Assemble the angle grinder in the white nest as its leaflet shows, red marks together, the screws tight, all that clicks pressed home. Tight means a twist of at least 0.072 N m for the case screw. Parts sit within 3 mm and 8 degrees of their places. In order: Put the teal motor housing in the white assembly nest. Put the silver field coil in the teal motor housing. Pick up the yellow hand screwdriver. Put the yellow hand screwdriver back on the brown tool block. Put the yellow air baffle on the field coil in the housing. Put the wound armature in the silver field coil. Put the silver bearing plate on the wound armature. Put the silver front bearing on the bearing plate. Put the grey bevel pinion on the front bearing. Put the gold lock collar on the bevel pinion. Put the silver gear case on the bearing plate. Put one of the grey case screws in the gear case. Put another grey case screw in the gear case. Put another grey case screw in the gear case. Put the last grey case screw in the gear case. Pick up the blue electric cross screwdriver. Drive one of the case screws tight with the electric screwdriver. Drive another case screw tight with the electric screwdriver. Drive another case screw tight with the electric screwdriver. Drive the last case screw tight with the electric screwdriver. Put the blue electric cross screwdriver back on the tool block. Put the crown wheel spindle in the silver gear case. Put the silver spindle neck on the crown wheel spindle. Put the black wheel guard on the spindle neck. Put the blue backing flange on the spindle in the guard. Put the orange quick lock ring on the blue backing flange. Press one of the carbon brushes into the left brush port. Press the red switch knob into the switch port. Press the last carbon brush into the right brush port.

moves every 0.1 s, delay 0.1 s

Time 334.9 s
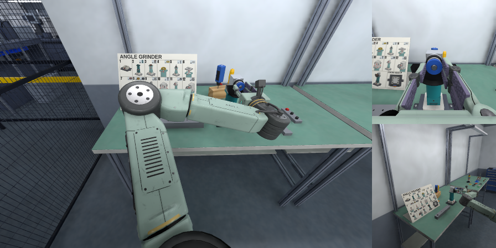C539 R561564387495500600600500505036e475547322 E509539

R500500505
R500500505
hold
R500500502
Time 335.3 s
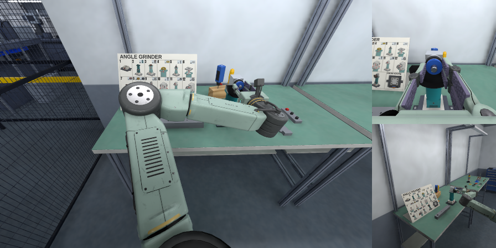C539 R561564390495500600600500505036e475548322 E509539

hold
hold
hold
hold
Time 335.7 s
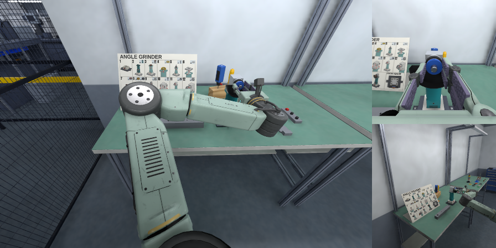C539 R561564390495500600600500505036e475548322 E509539

R500500501500499500518
hold
hold
hold
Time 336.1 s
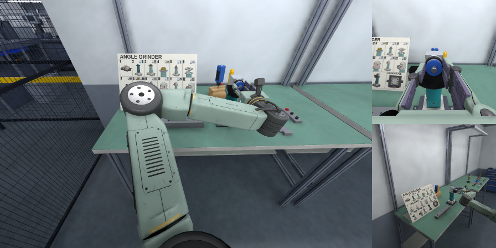C539 R561564390494500600600500506041e476548322 E509539

hold
hold
R500500499e499496498
R500500492
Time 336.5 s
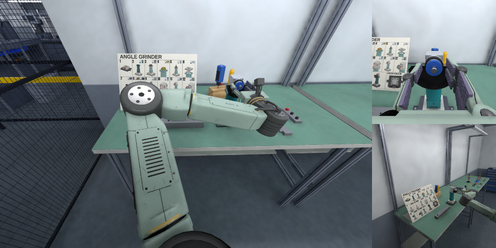C539 R561564390494500600600500506054e476548322 E509539

R500500484
R501496483498500500500
R501490487495500500500
R500483492492500499500
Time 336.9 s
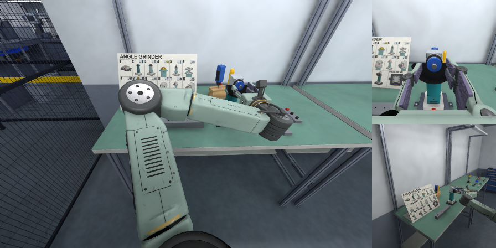C539 R561563385495501600600500505054e476546321 E509539

R500477496489499498500
R500472499486499499500e499498499
R500467500483500499500e502502502
R500467501482500499500e506498502
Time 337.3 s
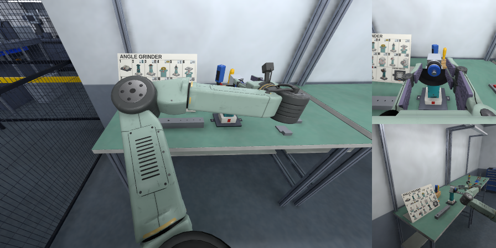C539 R561552383494521598600499506054e475544320 E509539

R500468501483500499500
R501480501489500499500
R501492500
hold
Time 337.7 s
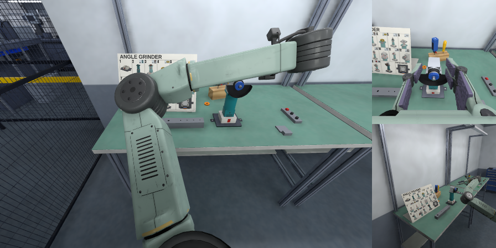C539 R562541383495540591600498506054e478542320 E509539

hold
R499500501500500500500
B505502500
B514507500
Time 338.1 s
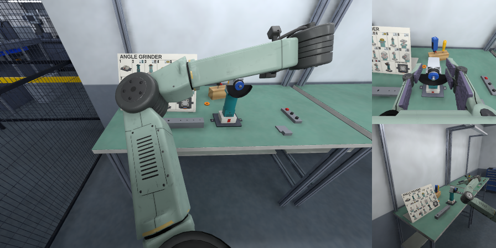C539 R562541383495541591600498506054e478541320 E509539

B526514500
R499502502 B537520500
B544524500
B550527500
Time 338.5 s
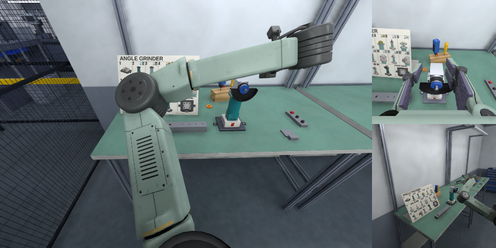C539 R562541383495541591600498506054e478541320 E509539

B555529500
B557530500
B555529500
B550527500
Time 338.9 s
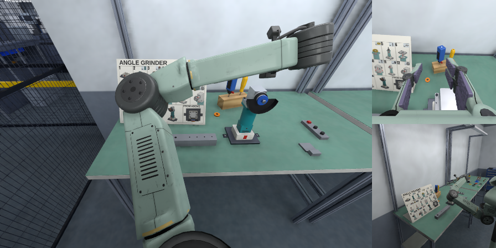C539 R562541383495541591600498506054e477541323 E509539

B544523500
B535519500
B525514500
B514507500
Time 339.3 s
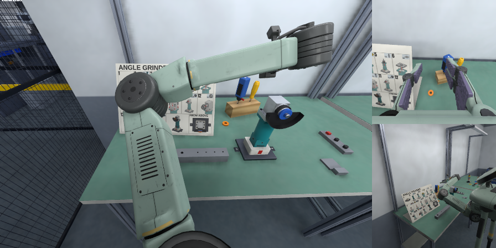C539 R562541383495541591600498506054e478541320 E509539

hold
hold
hold
hold
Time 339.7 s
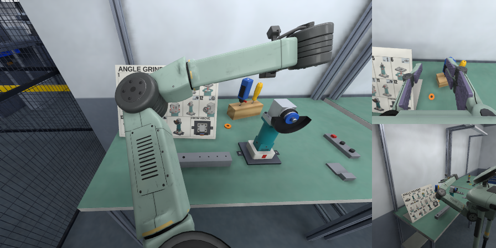C539 R562541383495541591600498506054e478541320 E509539

hold
hold
hold
R499511502494500500500
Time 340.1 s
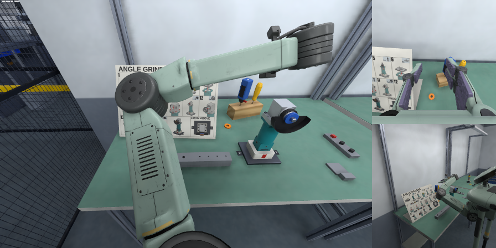C539 R562541383495541591600498506054e478541320 E509539

R499526504487500499500
R498539507480500499500
R498547508477500499500
R499551508475499499500
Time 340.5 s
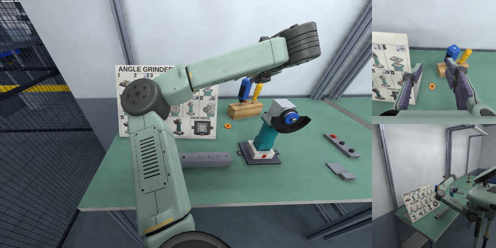C539 R561556386496563577600498507054e480548324 E509539

R499554508473499498500
R499555507473499498500
R499554507474499498500e511517509
R499552507474499498500e512513507
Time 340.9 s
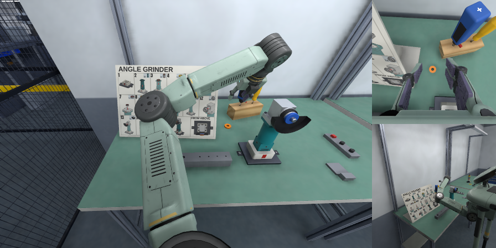C539 R560577388497586550600498509054e483556328 E509539

R498550507474498498500e513510506
R499548507476498498500e516514507
R499541506479499499500e519517508
R499533504483499499500e517513506
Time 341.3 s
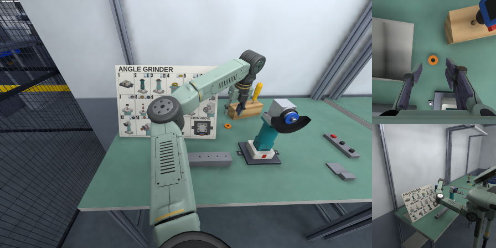C539 R560598391499599515599499512054e489562331 E509539

R500524503488499499500e513504503
R500512502494500500500
hold
hold
